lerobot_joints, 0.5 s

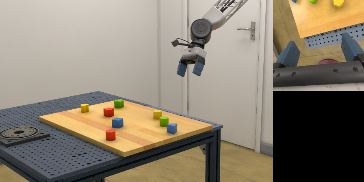R joints -25 3 25 102 37 28 138, 735 387 210, 28 44 -86, 63 -76 -18, 94. Camera 768 2287 562, 10 -97 -22, -100 -10 -2
{"j1.pos": -24.7, "j2.pos": 3.2, "j3.pos": 24.8, "j4.pos": 102.1, "j5.pos": 36.9, "j6.pos": 27.9, "j7.pos": 138.1, "grip.pos": 100}

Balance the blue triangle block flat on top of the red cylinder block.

{"j1.pos": -33.4, "j2.pos": -0.4, "j3.pos": 40.2, "j4.pos": 92.0, "j5.pos": 67.7, "j6.pos": 4.5, "j7.pos": 119.9, "grip.pos": 74}
